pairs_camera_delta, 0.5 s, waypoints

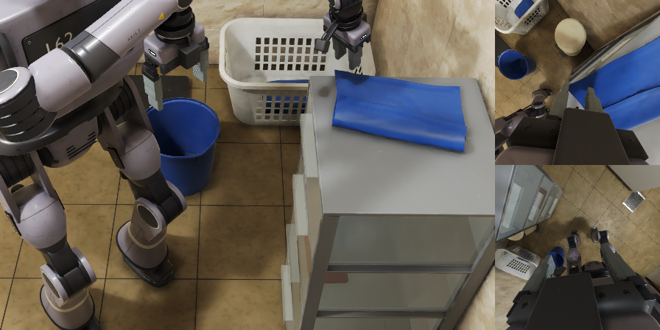R -122 -138 1171, -3 64 77, -70 54 -47, 94. L 225 -241 1482, 15 49 86, 65 60 -46, 34. Camera 1258, 3 -64 -77

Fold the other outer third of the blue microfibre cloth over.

R: position x=+0 y=+0 z=+0 | L: position x=-1 y=+20 z=+41 rotation rx=-0.1 ry=+3.0 rz=+3.6
